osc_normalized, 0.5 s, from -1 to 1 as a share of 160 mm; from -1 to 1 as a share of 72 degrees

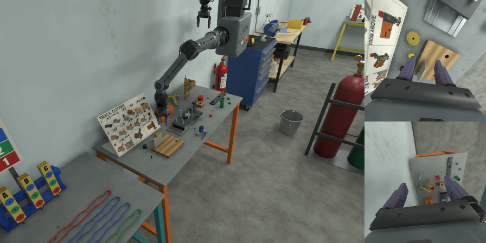R 340 -218 594, 0 0 -100, -100 0 0, 94. L 226 696 143, 0 0 -100, -99 -16 0, 49. Base. Camera -535 1803 1079, 39 -72 -57, -88 -47 -1

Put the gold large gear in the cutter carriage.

[0.000, 0.000, 0.000, 0.000, 0.000, 0.000, -1.00, 0.000, 0.000, 0.000, 0.000, 0.000, 0.000, -0.04, 0.000, 0.000, -0.070]
